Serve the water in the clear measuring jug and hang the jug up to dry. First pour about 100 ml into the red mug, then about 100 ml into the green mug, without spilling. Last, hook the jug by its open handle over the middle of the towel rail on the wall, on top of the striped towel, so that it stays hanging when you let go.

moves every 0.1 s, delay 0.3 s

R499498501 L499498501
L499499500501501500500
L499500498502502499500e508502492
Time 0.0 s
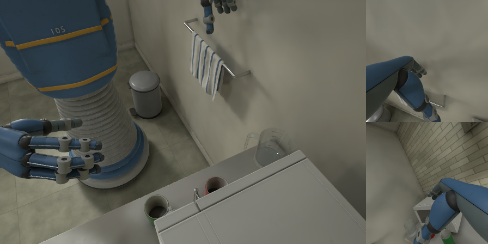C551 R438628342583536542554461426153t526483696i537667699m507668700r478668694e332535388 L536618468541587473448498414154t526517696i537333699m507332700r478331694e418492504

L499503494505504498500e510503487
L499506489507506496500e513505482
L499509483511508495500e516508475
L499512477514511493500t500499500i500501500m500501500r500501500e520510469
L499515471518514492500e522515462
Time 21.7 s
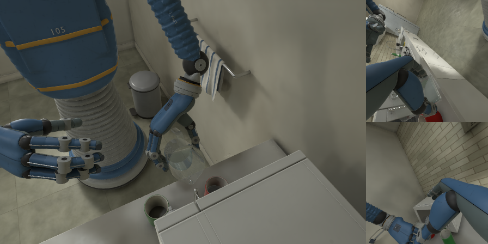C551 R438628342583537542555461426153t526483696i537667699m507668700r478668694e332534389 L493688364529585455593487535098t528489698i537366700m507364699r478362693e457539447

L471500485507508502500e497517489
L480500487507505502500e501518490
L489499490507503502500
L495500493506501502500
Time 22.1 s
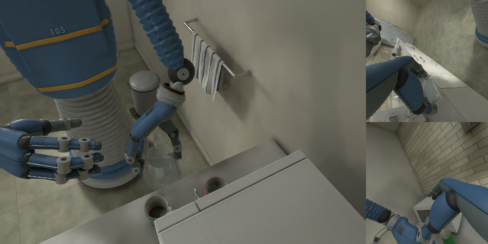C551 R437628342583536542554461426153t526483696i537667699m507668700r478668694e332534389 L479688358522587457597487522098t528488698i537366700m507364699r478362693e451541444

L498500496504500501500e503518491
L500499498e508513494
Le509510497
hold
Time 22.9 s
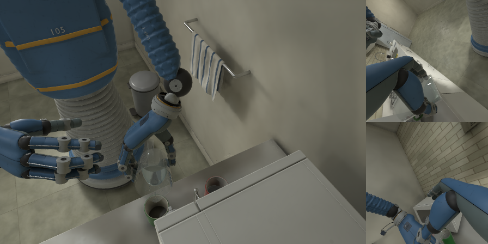C551 R437628342583536542554461426153t526483696i537667699m507668700r478668694e332534389 L476690355519591464597487518098t528489698i537366700m507364699r478362693e451545441

hold
L500498502
hold
hold
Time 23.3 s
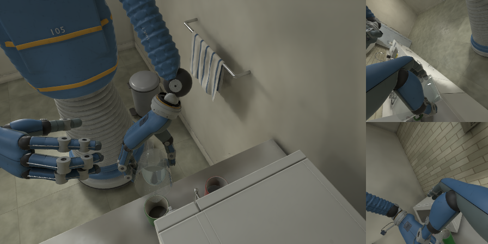C551 R437628342583536542554461426153t526483696i537667699m507668700r478668694e332534389 L476689355519591464597486518098t528489698i537366700m507364699r478362693e450545441

hold
hold
hold
hold
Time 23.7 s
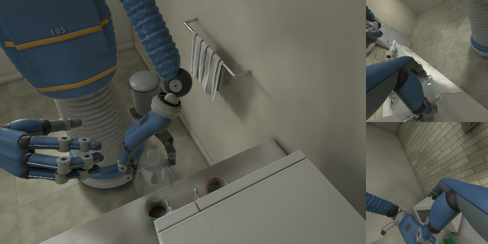C551 R437628342583536542554461426153t526483696i537667699m507668700r478668694e332534389 L476689355519591464597486518098t528489698i537366700m507364699r478362693e450545441

hold
hold
L500496501501500500500
L500495501502500500500
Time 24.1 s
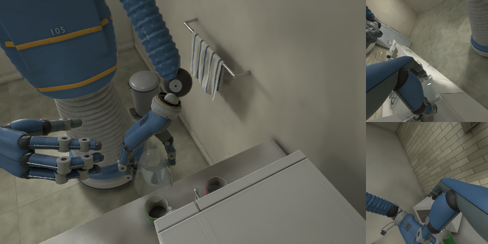C551 R437628342583536542554461426153t526483696i537667699m507668700r478668694e332534389 L476689355519591464597486518098t528489698i537366700m507364699r478362693e450545441

L500492500505500501500
L500489499507500501500
L500487497509500501500e500518491
L501486497510500501500e503518492
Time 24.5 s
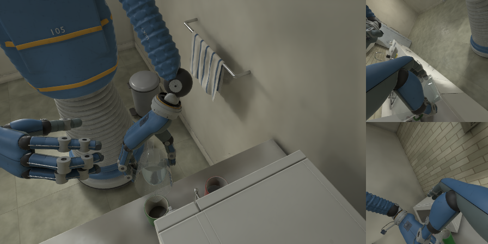C551 R437628342583536542554461426153t526483696i537667699m507668700r478668694e332534389 L476689355519592466597486518098t528489698i537366700m507364699r478362693e450545441

L500486497510500501500e507519492
L501486497509499501500e508520492
L501487497508499500500e507520492
L501489498507499500500
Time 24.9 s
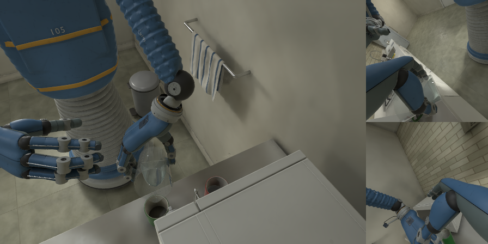C551 R437628342583536542554461426153t526483696i537667699m507668700r478668694e332534389 L476686354518595475598486516098t528489698i537366700m507364699r478362693e448548439

L501490498506500500500
L500491499506500500500
L500492498505500501500
L500492498505500500500
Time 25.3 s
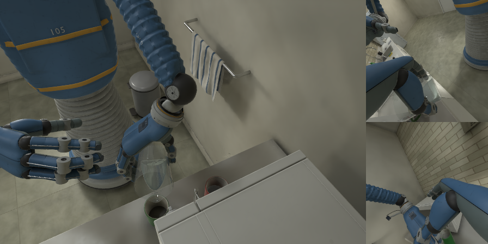C551 R437628342583536542554461426153t526483696i537667699m507668700r478668694e332534389 L476682354517597485598485515098t528489698i537366700m507364699r478362693e449551438

L501491497505500501500
L500492498505500500500
L500492498506500501500
L500492497505499500500
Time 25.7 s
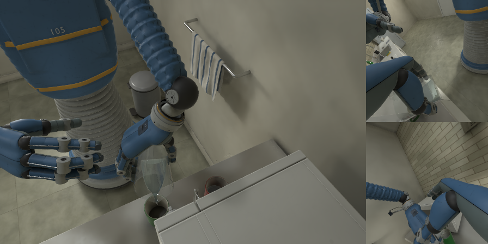C551 R437628342583537542554461426153t526483696i537667699m507668700r478668694e332534389 L476680353516598492598485514098t528489698i537366700m507364699r478362693e449555436

L500493497506499500500
L501492497505500500500
L499493498505500501500
L500493498505500501500
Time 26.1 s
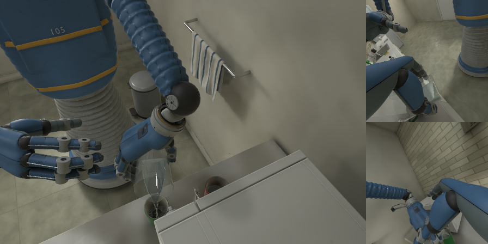C551 R437628342583537542554461426153t526483696i537667699m507668700r478668694e332534389 L477679352516599499598485513098t528489698i537366700m507364699r478362693e451560435

L500493499505500501500
L500493499505500500500
L500494500504500500500
L499495501503500500500
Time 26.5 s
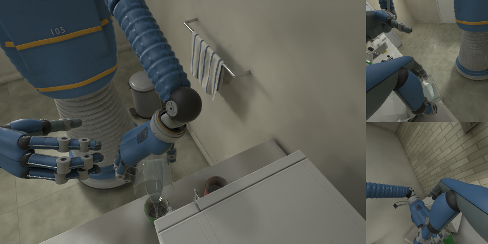C551 R437628342583537542554461426153t526483696i537667699m507668700r478668694e332534389 L476677351515599506598485512098t528489698i537366700m507364699r478362693e453567433

L499496502
hold
L499497502500499500500
hold
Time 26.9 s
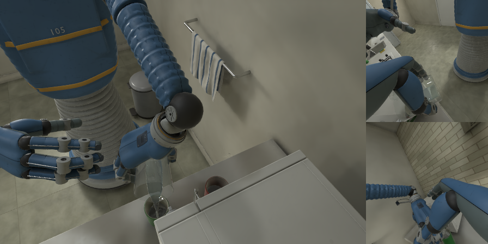C551 R437628342583537542554461426153t526483696i537667699m507668700r478668694e332534389 L477675350514598512598484511098t528489698i537366700m507364699r478362693e456574432

L500499503
L500500504498500500500
L500502505494500500500
L499505508490500499500
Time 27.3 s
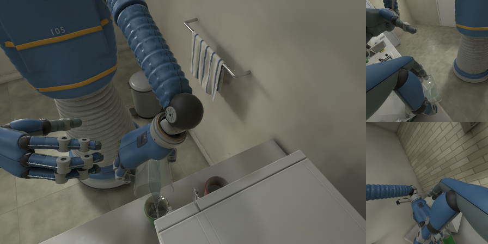C551 R437628342583536542554461426153t526483696i537667699m507668700r478668694e332534389 L477675350514598512598484511098t528489698i537366700m507364699r478362693e456575432

L498509511486500499500
L497512514483500498500
L498516515480501498500
L498518516479501497500e502465514
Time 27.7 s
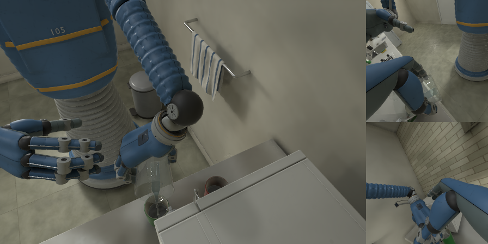C551 R437628342583536542555461426153t526483696i537667699m507668700r478668694e332534389 L477678351515599504598485513098t528489698i537366700m507364699r478362693e452566433

L499520515479501498500
L499519513480500498500
L499515510484500499500
L499511508488500499500
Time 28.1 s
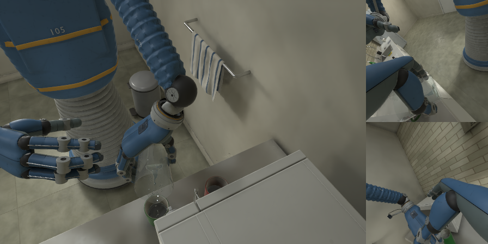C551 R437628342583536542555461426153t526483696i537667699m507668700r478668694e332534389 L476684353518596480598485516098t528489698i537366700m507364699r478362693e450550439

L500505505493501500500
hold
hold
hold
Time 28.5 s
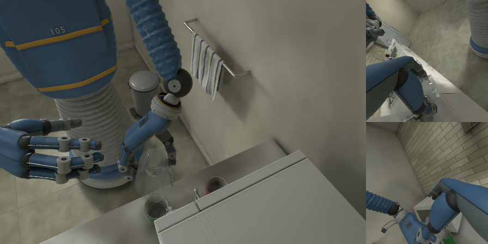C551 R437628342583536542555461426153t526483696i537667699m507668700r478668694e332534389 L476689355520592466597486519098t528489698i537366700m507364699r478362693e454544443

L499498502
hold
hold
hold
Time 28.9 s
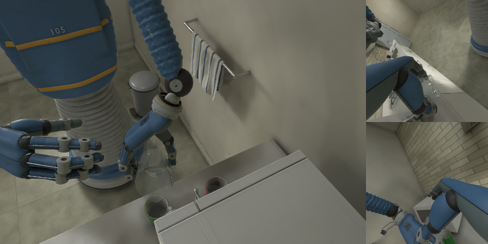C551 R437628342583536542554461426153t526483696i537667699m507668700r478668694e332534389 L476689355519591464597487518098t528489698i537366700m507364699r478362693e456544444

hold
hold
hold
hold
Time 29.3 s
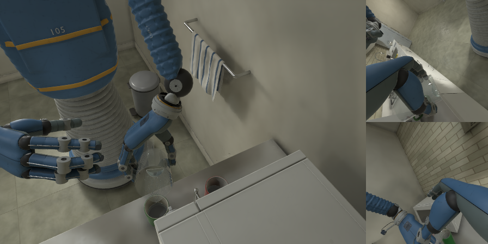C551 R437628342583536542554461426153t526483696i537667699m507668700r478668694e332534389 L476689355519592465597487518098t528489698i537366700m507364699r478362693e456544443

hold
hold
L499497503499500500500
L499495506498500500500
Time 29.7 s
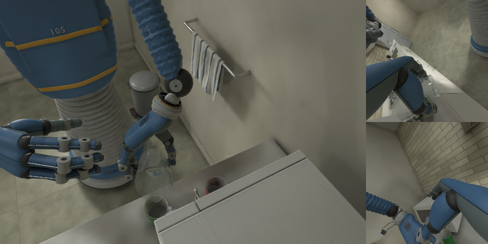C551 R437628342583536542555461426153t526483696i537667699m507668700r478668694e332534389 L476689355519592465597487518098t528489698i537366700m507364699r478362693e456544443

L497491510497501500500
L496486515495503500500
L495479521494507501500
L494473527493511502500
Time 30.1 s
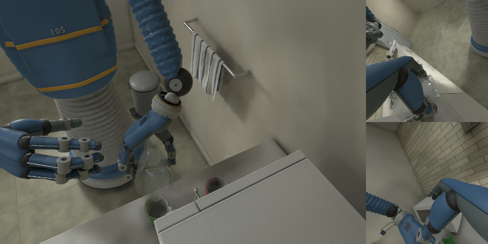C551 R437628342583536542555461426153t526483696i537667699m507668700r478668694e332534389 L476689356519591463597487518098t528489698i537366700m507364699r478362693e456542445

L492465532492516504500
R500498502 L491459537492520505500e525480526
R499497504501500500500 L489453540492524506500
R498495508502499500500 L489449542492528507500
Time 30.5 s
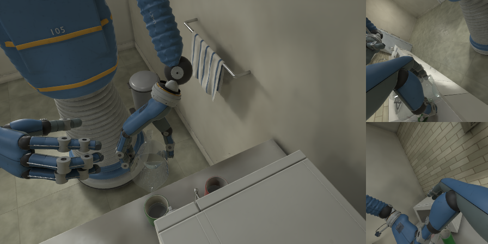C551 R437628342583536542555461426153t526483696i537667699m507668700r478668694e332534389 L474681363514588454599489509098t528489698i537366700m507364699r478362693e460534452

R495491515504498499500 L487446542492532508500
R492488522507497498500 L487444542493534508500
R489484531510496498500 L486444541493534508500
R486480539513495497500 L486444539493534507500e516494515
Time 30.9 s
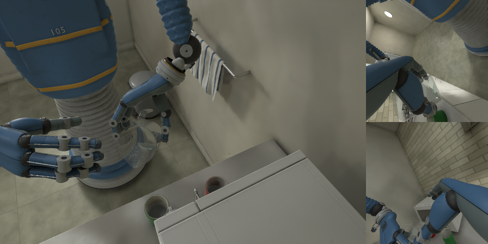C551 R437627343583536543555462426153t526483696i537667699m507668700r478668694e332534389 L470668373497583445599494485098t528489698i537366700m507364699r478362693e466526460

R483475547515493497500 L486445537493534507500e515496513
R482473552517492497500 L485446534493533507500e513498510
R482473552517492497500 L486452531494530506500e510500506
R483475548516492497500 L487457526494526506500
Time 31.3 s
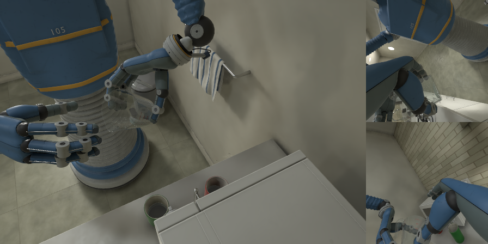C551 R433621355582527551557470423153t526483696i537667698m507668700r478668694e327528391 L463647388466575444584498446098t528489698i537366700m507364699r478362693e472519471

R485478541514493497500 L489465521495522505500
R488482533512493497500 L491471517496517504500
R491486525509494497500 L493479512498513503500
R494490516 L494485508499509502500
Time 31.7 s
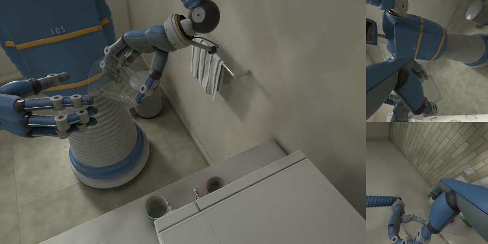C551 R428612371579514559561482423153t526483696i537667698m507668700r478668694e321522395 L458632397445569452563497423098t528489698i537366700m507364699r478362693e474516476

R496494510503497499500 L496491505
hold
R498498503
hold
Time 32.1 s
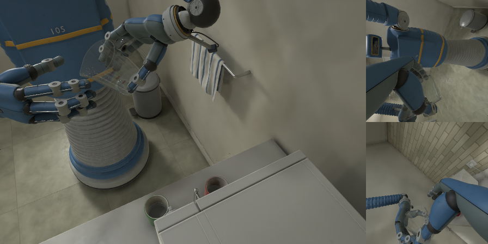C551 R426609378577508564564487424153t526483696i537667698m507668700r478668694e318521396 L455627400438566458553497415098t528489698i537366700m507364699r478362693e474516476

hold
hold
hold
R499498501
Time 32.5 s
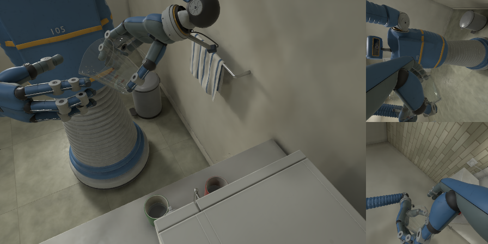C551 R425609379576507565565488425153t526483696i537667698m507668700r478668694e318520396 L455627401437566459553497415098t528489698i537366700m507364699r478362693e474516476

R498497502
hold
hold
hold
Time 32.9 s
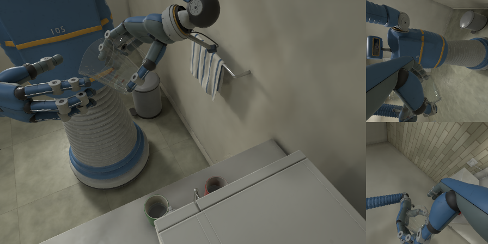C551 R425608378576507565565488425153t526483696i537667698m507668700r478668694e318520396 L455627401437566459553497415098t528489698i537366700m507364699r478362693e474516476

hold
hold
hold
hold
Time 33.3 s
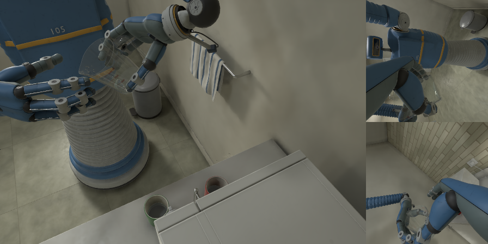C551 R425608379576507565565487425153t526483696i537667698m507668700r478668694e318520396 L455627401437566459553497415098t528489698i537366700m507364699r478362693e474516476

hold
hold
R502499503
R506500506t500501500r500499500
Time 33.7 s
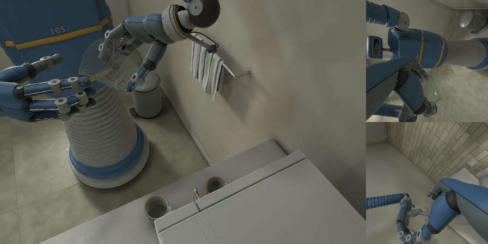C551 R425608379576507565565488425153t526483696i537667698m507668700r478668694e318520396 L455627401437566459553497415098t528489698i537366700m507364699r478362693e474516476

R512501512i500499500m500499500
R518501517t500502501i500497501m500497500r500497500
R524501522
R528502525t500504501i500496501m500496500r500496500e525506503
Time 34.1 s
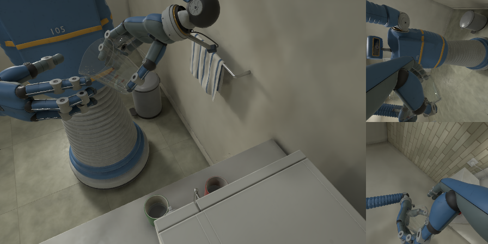C551 R427609380576507565565487425153t526484697i537666699m507668700r478668694e319520396 L455627401437566459553497415098t528489698i537366700m507364699r478362693e474516476

R528502525500500499500t500507502i500497501m500501500e526507503
R525502523t500513503i500495501m500499500r500496500
R519500519t500501500i500499500
R514500514t500505501i500495501m500495500r500497500
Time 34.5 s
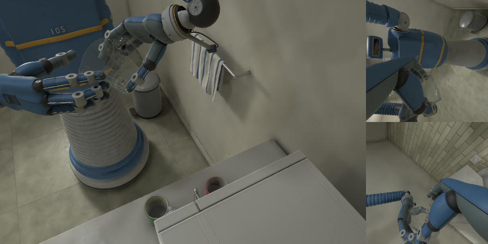C551 R434610386576507565565487425151t527486697i537662700m507664700r478664694e323521397 L455627401437566459553497415098t528489698i537366700m507364699r478362693e474516476

R508499510t500496498i500500499m500497500 L498498501499500500500
R505499506t500503500i500499500m500499500
R502499504t500513502i500494501m500497501
Rt499497499i500500499m500498500
